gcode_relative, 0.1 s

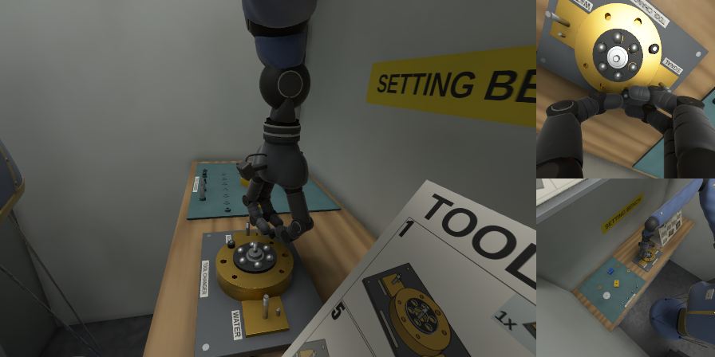R 617 -327 65, 0 0 -100, -16 99 -1, 4, tips 0 -15 159, 15 14 161, -15 9 159. Camera 394 -649 328, 49 79 -37, 86 -51 5

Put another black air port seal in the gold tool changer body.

G91 G1 X0.1 Y-0.3 Z-4.5 A0.0 B0.0 C0.0 S0.0
